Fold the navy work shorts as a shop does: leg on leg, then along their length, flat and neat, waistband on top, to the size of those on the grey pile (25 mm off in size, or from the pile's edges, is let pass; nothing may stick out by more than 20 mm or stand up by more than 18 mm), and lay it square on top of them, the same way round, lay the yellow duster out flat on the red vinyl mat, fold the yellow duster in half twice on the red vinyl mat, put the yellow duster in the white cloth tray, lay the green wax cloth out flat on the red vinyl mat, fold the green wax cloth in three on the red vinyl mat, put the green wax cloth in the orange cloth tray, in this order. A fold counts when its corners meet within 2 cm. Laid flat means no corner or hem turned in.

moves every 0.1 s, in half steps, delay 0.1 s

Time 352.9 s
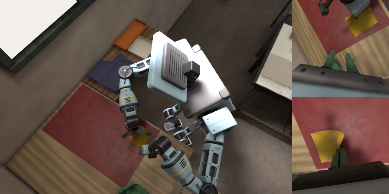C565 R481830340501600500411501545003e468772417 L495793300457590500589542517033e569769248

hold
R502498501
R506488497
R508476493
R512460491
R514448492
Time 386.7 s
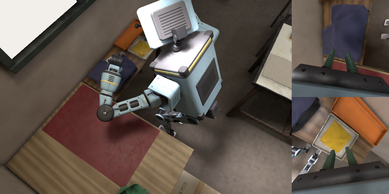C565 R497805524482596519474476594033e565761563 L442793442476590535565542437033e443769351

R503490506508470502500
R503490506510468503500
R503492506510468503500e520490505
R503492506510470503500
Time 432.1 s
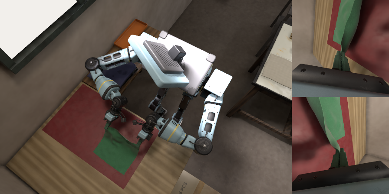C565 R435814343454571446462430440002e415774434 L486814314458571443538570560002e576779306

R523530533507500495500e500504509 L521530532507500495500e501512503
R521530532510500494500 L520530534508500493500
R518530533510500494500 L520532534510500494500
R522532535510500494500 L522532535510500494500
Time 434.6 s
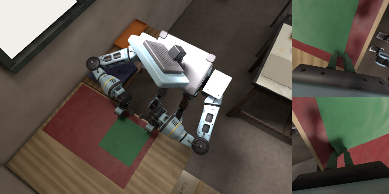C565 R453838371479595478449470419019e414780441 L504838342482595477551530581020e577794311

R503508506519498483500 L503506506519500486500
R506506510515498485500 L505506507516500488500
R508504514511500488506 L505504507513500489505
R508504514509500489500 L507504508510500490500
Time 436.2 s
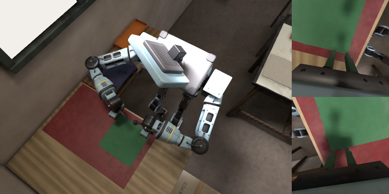C565 R450829366497600494447494416029e414775437 L500830335496600494553507585030e573788310

R463464443494500503500 L465464439
R478478465 L479478463497500501500
R492492489499500502500 L493492487
hold
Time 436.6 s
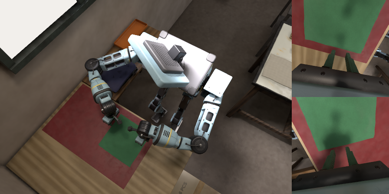C565 R443822355495600491447490416033e416772430 L493823323495600492553510584033e570782309

hold
hold
hold
L499502502
hold
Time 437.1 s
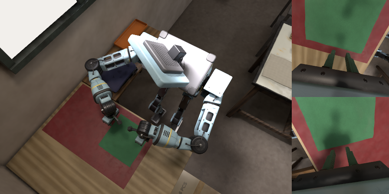C565 R443822355494599491447490416033e416772430 L493823323495599491553510584033e570782309

hold
hold
B505500500
B517500500
B531500500
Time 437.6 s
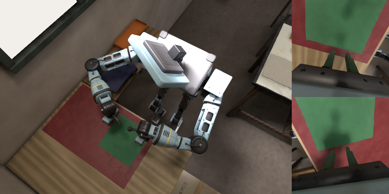C565 R442822354494599491447489416033e415772430 L493822323495599491553511584033e569782309

B539500500
B536500501
B522500501
L503496506499500502500
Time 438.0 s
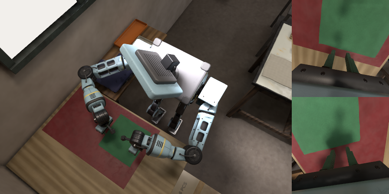C565 R433823340495600492447490416033e407772418 L484823309495600492553510585033e561782297

hold
hold
hold
hold
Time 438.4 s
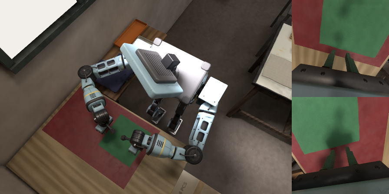C565 R434822341494599491447490416033e406772416 L484823310494599491552511584033e561782295

hold
L502498501
hold
hold
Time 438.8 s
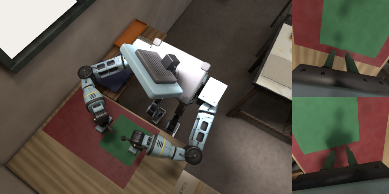C565 R434822341494599491447490416033e406772416 L484823309494599491552511584033e561782295

hold
R494506490503500499500 L492506489503500499504
R486514476504500497504 L484514475504500497500
R476526461507500495500 L476524461507500495500
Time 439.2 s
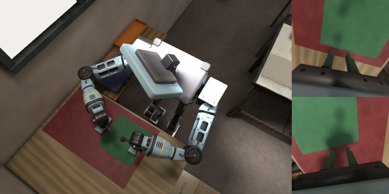C565 R433823339495600493447491416036e407772415 L483824308495600492552509585037e560782295

R469532453508500493500 L469528453508500493500
R467532449508500493500 L466530446510500494500
R467532449507500495500 L466528446509502496500
R474526460506500497500 L472524457506502497500
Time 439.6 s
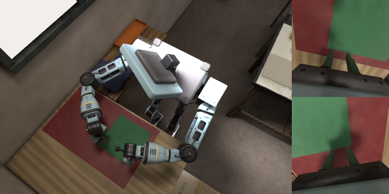C565 R426830329500600499447499415037e410775406 L476830297500600500553500585037e554783298

R482518471505500498503 L481516469504500497500
R490508485 L490508485
R496502495500500500496 L496502495
R500500500
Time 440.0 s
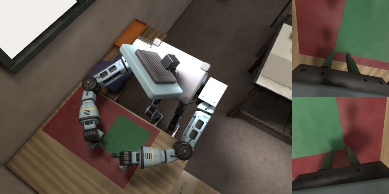C565 R423833323501600503447503415040e415776399 L473833291501600503553497585037e549782301

hold
hold
hold
R501512498 L499512497
R499526497 L496526495
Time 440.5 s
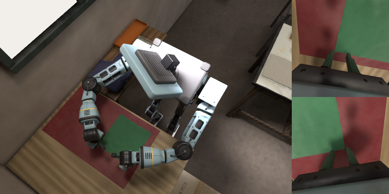C565 R423833323501600502447503415036e415776399 L473833291501600502553498585037e548782301

R499532497 L496534495
R501530498 L497530494
R500522500 L498522495
R500512500 L500512500
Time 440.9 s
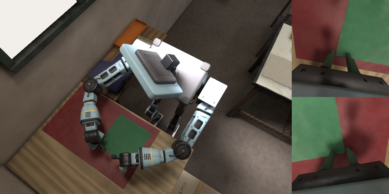C565 R423840323502600503447503415036e415779398 L472840290501600502553497585037e547785303

R500510500 L500508500
R500510500e500496500 L500508500
L500506500
hold
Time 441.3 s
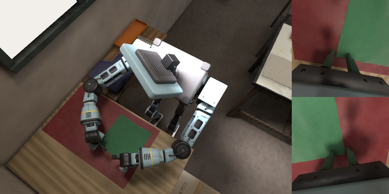C565 R423841323502600502447503415036e416780398 L472841290501600502553498585036e547785303

hold
R500506500500500500495 L500504500501500498495
hold
L500504500500500500500
hold
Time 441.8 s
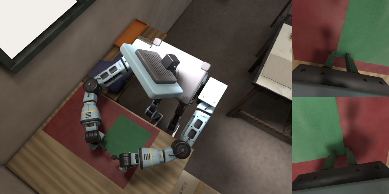C565 R423841323502600502447503415031e416779398 L472841290502600503553497585032e547785304

hold
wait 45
R498506499500500500494 L500504500500500500494
hold
hold
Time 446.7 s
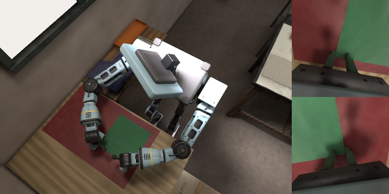C565 R423841323502600503447503415029e416779398 L472841290501600503553497585026e547785303

hold
R500506500500500500494 L499504497500500500495
hold
hold
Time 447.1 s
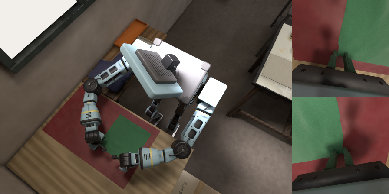C565 R423841323502600503447503415020e416779398 L472841290501600503553497585021e547785303

hold
R498508499500500500495 L500504500500500500494
hold
hold
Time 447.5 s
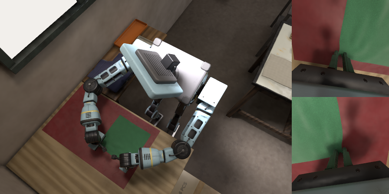C565 R423841323502600503447503415016e416779398 L472841290501600503553497584015e547785303

hold
R498508499499500502494 L500506500500500500495
hold
hold
